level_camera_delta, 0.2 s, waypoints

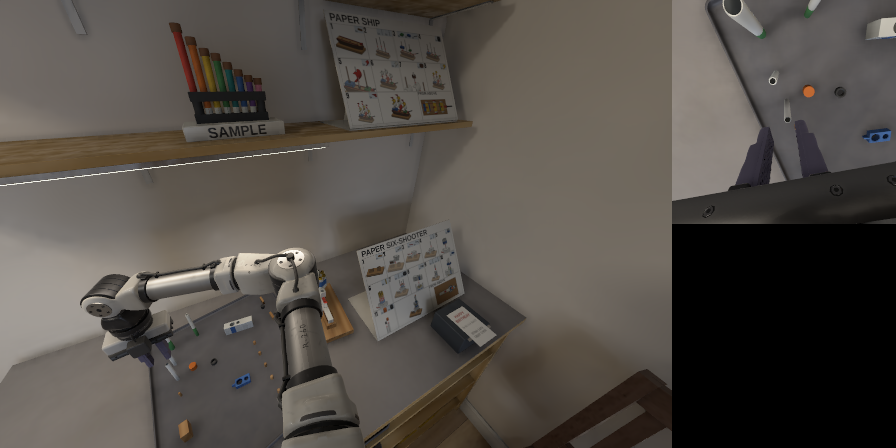R -442 574 304, 0 100 0, 85 0 53, 25. Base. Head 0 31. Camera 698, 0 52 85, 100 0 0

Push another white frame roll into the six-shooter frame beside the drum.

R501504500500501500500 B500500500 E501499
